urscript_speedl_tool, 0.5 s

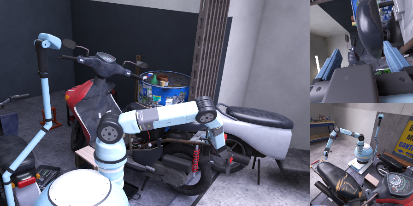R 421 901 1683, -27 0 96, 0 100 0, 94. Camera 1674, 3 39 92, 100 -7 0

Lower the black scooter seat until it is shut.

halt
